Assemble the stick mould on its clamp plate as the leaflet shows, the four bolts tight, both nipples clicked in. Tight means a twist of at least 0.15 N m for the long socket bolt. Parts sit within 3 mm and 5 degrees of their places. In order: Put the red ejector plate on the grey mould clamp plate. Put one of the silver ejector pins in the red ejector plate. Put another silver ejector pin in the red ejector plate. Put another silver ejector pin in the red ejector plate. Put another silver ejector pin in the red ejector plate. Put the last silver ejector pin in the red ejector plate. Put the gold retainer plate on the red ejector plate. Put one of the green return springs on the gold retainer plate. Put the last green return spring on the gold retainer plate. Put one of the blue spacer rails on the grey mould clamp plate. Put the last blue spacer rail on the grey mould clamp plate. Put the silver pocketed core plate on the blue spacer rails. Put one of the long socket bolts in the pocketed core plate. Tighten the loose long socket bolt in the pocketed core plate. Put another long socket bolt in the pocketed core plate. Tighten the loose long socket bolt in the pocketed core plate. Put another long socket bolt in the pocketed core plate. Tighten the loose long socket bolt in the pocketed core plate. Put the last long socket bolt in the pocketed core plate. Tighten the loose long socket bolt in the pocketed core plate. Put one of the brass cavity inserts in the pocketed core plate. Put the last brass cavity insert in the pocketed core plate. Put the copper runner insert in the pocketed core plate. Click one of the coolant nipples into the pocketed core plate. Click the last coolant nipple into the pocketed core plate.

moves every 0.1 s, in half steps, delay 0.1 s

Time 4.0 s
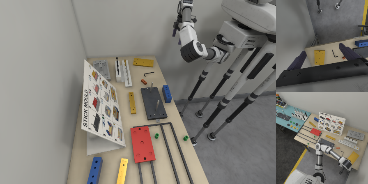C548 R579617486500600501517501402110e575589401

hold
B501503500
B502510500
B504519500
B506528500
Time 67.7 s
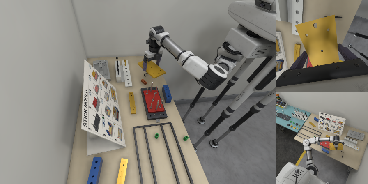C548 R532638422499600499585501553100e591595355

R514484361500540500500e590492443
R517486366500540500500e585496452
R517494382498536499500e570506463
R514504400500530500500e563494473
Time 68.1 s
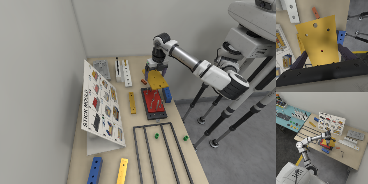C548 R535636395499600500596501528100e608596344

R508516430500522500500e546492483
R505526458500516500500e528502489
R501528482
R500522494
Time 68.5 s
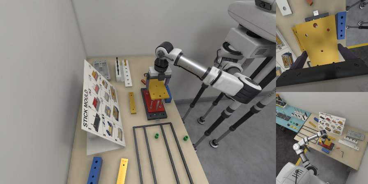C548 R536641385499600500599501516100e615596341

R500512500
hold
hold
R500498500
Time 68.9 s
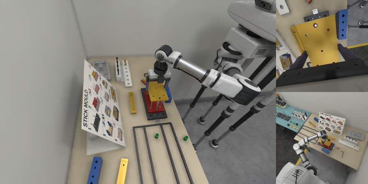C548 R536643385499600500599501516100e615597341

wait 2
R498506499498500499500
R498514499
R498520501
R499518502
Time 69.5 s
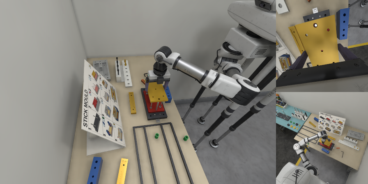C548 R535646385500600499599500516100e614598341

hold
R500502500
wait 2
R500514500
R500532500
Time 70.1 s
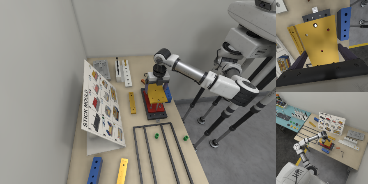C548 R535648385500600499599500516100e614599341

R500558500
R500570500
R502574499
R502564499
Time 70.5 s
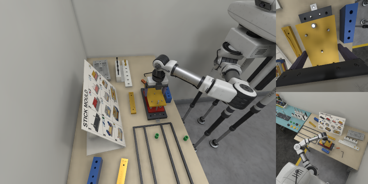C548 R535660385500600499599500516100e614606340

R502544499
R501522498
R501506498
hold
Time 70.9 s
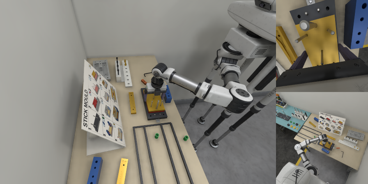C548 R535668385500600500599501516100e614609339

hold
R500502500498500499514
R500500500
hold
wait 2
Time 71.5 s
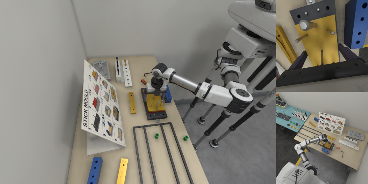C548 R535668385500600499599501516110e614609339

R500500500500500500500
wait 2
R500484500500498500500
R500466500500494500500
R501440496500484500500
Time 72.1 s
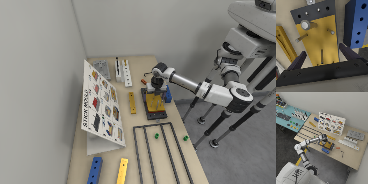C548 R535665385500600499598501518110e614607339

R500424485500470500500
R500424454500460500500
R501438419500456500500
R501462393500454500500
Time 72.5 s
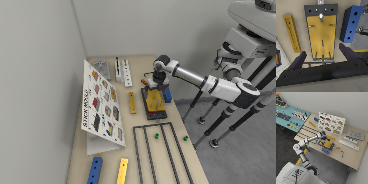C548 R535651376500600499591501541110e618600339

R502482383500452500460
R503494381500450500460
R503500379500450500460
R506506377500452500500
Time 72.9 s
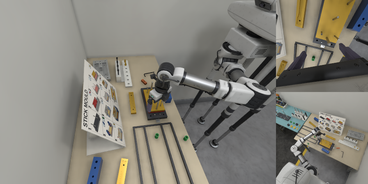C548 R536649352500600500572500569099e625599338

R506514377500452500460
R503532387499454502460
R500548405498456501500
R499560440498464499500
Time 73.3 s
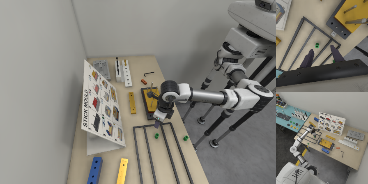C548 R537654330500600500547500589044e627602336

R499562471498474499500
R500550492
R501532498499496502500
R499514502
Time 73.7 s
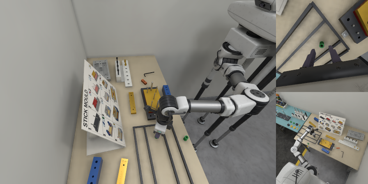C548 R537664326500600500536500593045e627607336

R498506501500500500500
hold
hold
hold
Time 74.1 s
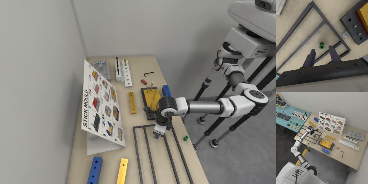C548 R536665326500600500536500593045e627607336

R501508498
R501520498
R501534498
R500542500
R500536500
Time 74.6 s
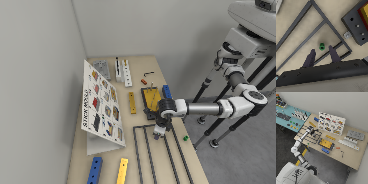C548 R536669326500600500536500593045e627610335

R500524500499500502460
R500512500499500502460
R500506500500500500460
hold
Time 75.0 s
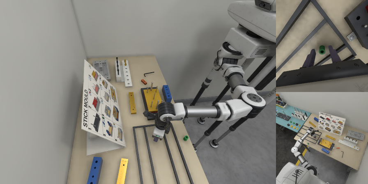C548 R536674326499600499536501593045e627611335

hold
hold
hold
R500502500500500500465
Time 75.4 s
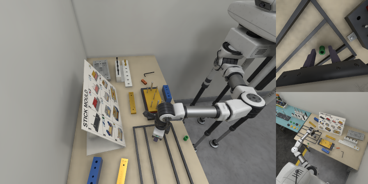C548 R536674326500600500536501593028e627611335

hold
hold
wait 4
R500478500
R498454499
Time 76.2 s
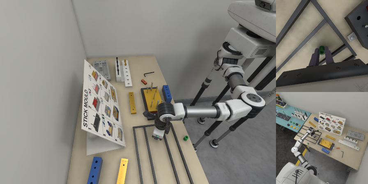C548 R536673326500600500536500593019e627611335

R499430498e497472503
R498428499e499476504
R498452499e497482503
hold
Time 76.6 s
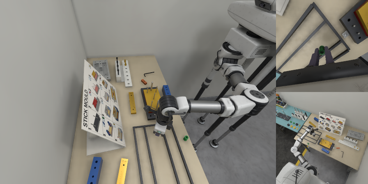C548 R536660326499600500536501593019e626606336

R500498500
hold
hold
R501492511500498500500
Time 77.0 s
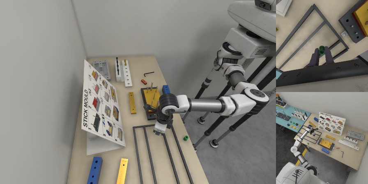C548 R536660326500600500536501593019e626606336

R503484528500494500500
R503464552500490500500
R503448573500486500500
R504432594500482500500
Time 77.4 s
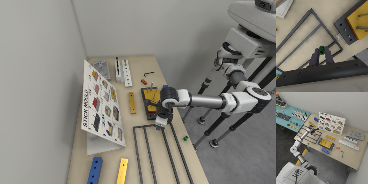C548 R536654335500600499530501595019e627602336

R505426605500480500500
R506428603501480498500
R506438595502482499500
R504454580502486499500
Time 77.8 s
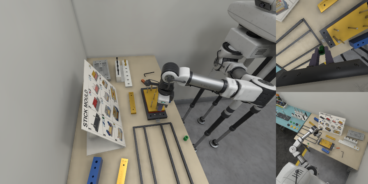C548 R538640355500600499517501599018e626592339

R503470565502490501500
R500494546500492500500
R501516527500494500500
R499524510
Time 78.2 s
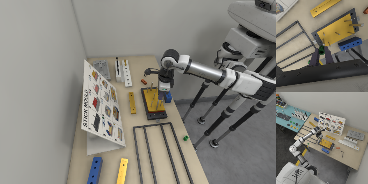C548 R538638365500600499510501599018e625589340

R501520504
R499512502
hold
R500502500
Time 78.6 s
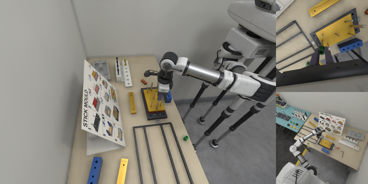C548 R538641365500600499510501599018e625591340

hold
hold
R502506501
R501512502
R501518502501500498500
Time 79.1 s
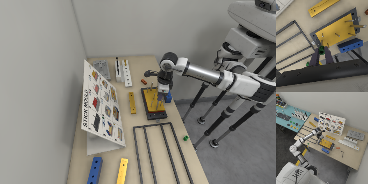C548 R538642365500600499510501599018e625591340

R501518502
R500518500
R501514498
R500510500
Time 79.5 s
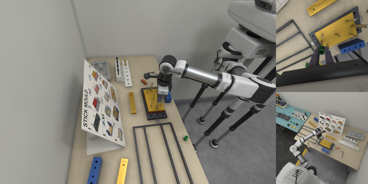C548 R539645365501600499510500599018e625593339

hold
hold
hold
R500514500
R500530500
